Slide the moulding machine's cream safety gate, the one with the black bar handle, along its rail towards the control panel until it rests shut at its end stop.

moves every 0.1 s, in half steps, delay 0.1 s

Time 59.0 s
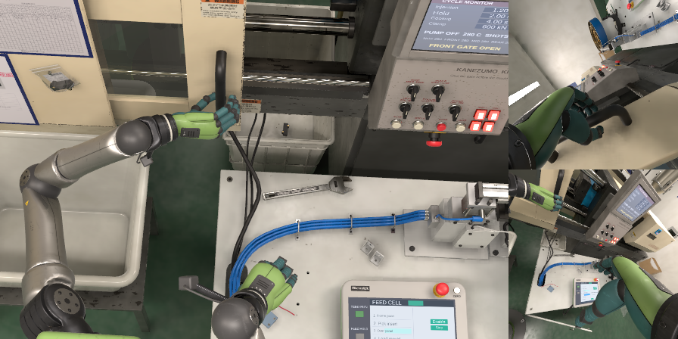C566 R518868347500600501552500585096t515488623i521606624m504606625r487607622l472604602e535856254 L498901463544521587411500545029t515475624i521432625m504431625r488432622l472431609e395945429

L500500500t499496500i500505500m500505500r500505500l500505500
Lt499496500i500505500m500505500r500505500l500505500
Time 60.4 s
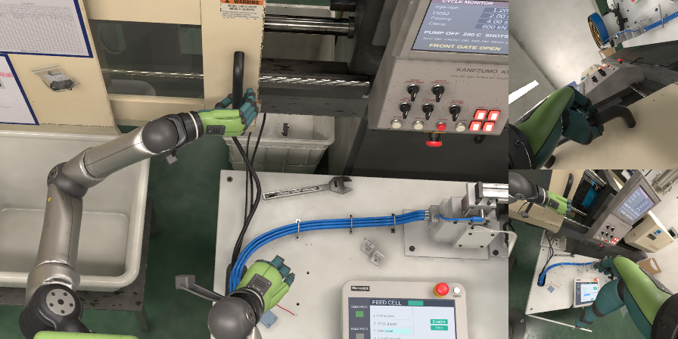C566 R517868347500600500552500585096t515488623i521606624m504606625r487607622l472604602e535856254 L514900465543521588410500544000t517469623i521457620m504453621r488449622l473443609e414946431

R501500496 L620502479500496500500
L618502479500494500500i498510495
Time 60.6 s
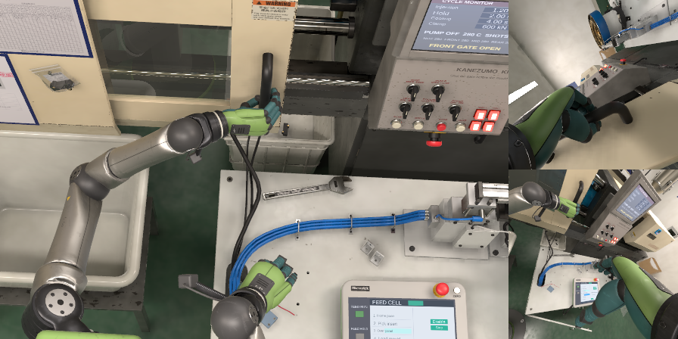C566 R518868347500600500553500585096t515488623i521606624m504606625r487607622l472604602e535856254 L527900465543521588410500544000t516464622i521453622m504455620r488449622l473444609e426946431

L620500479502494501500i499511494
L622500478502494499500
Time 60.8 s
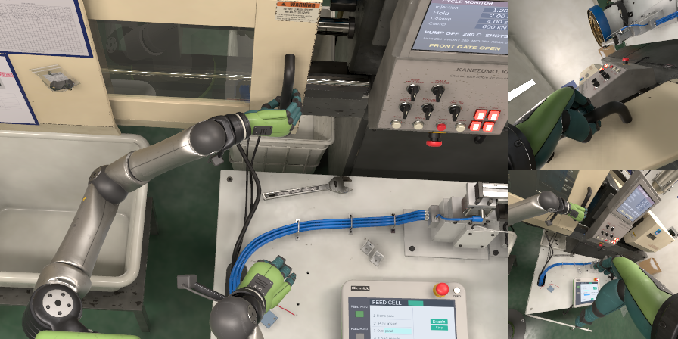C566 R517868347500600500552500585096t515488623i521606624m504606625r487607622l472604602e535856254 L538901465541522589409500542000t516464622i520453622m504455620r488449622l473444609e437945429

L622500480502494499500
L615498480500494500500
